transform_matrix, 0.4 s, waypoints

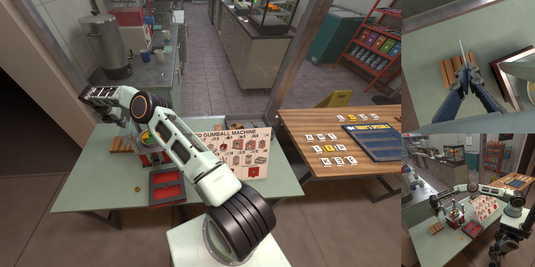R 736 271 190, 32 -12 -94, -35 -94 0, 2. Base. Camera -8 104 822, 60 -26 -75, -40 -92 0
matrix: 0.881 -0.351 0.317 0.736 -0.331 -0.936 -0.116 0.271 0.337 -0.003 -0.941 0.190; gripper: 0.002
base: 0.000 0.000 0.000

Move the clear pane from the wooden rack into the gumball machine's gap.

matrix: 0.705 -0.674 0.221 0.661 -0.655 -0.738 -0.161 0.290 0.272 -0.031 -0.962 0.335; gripper: 0.000
